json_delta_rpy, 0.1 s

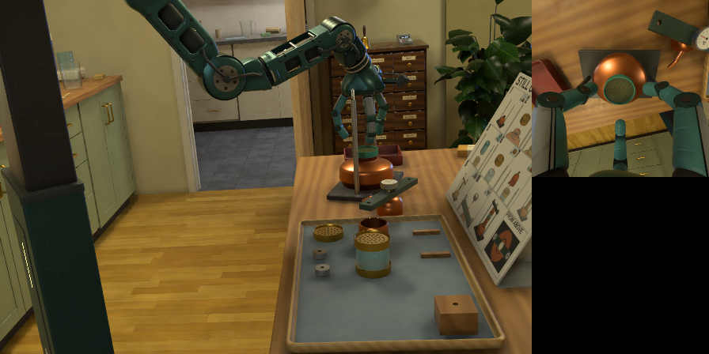R 581 -103 136, 0 0 -100, -99 -10 0, 76, tips 0 -46 152, 40 23 152, -40 23 152. Base. Camera -284 -1184 484, 46 83 -30, 86 -50 -9

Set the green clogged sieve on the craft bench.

{"arm": {"position": {"x": 0.1, "y": -0.3, "z": -1.0}, "grip": 0.52}}
